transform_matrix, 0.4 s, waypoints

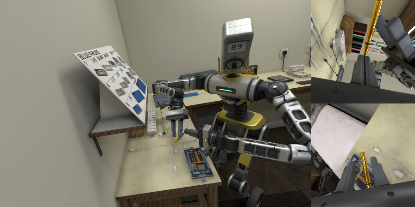R 499 -29 161, 51 40 -76, 22 -92 -34, 30. L 427 -30 138, 23 -97 0, 0 0 100, 1. Base. Camera 899 425 612, -51 -75 -41, -77 62 -17
right matrix: 0.831 0.216 0.512 0.499 -0.008 -0.917 0.400 -0.029 0.556 -0.336 -0.760 0.161; gripper: 0.030
left matrix: 0.973 -0.001 0.232 0.427 0.232 -0.001 -0.973 -0.030 0.001 1.000 -0.001 0.138; gripper: 0.001
base: 0.000 0.000 0.000

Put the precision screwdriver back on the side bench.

right matrix: 0.828 0.222 0.515 0.500 -0.005 -0.915 0.403 -0.028 0.561 -0.336 -0.756 0.158; gripper: 0.025
left gripper: 0.000
